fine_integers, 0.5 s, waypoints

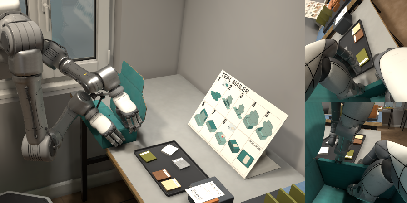R 448 -255 770, 55 -26 -80, -20 -96 17, 6, tips 15 31 134, 25 54 136, 7 53 135, -11 53 131. L 474 -272 832, 26 0 -97, -7 100 -2, 23, tips 15 -30 135, 25 -69 135, 7 -70 135, -11 -70 132. Base. Camera -361 -1423 1775, 55 67 -50, 80 -60 8
44750,-25453,76951,27736,-2043,8698,640,1537,3108,13392,2545,5390,13559,656,5344,13466,-1108,5344,13118,47393,-27221,83241,-980,28817,-173,2316,1510,-3004,13501,2474,-6927,13517,650,-6952,13508,-1111,-7031,13154,0,0,0

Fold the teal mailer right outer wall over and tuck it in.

44846,-25360,77167,27739,-2018,8695,1276,1513,2672,13319,2512,5937,13540,661,5934,13488,-1108,5922,13104,47489,-27040,85107,-863,28898,-392,1880,1573,-3350,13334,2472,-6961,13516,648,-6959,13506,-1114,-7025,13156,5,-4,-3
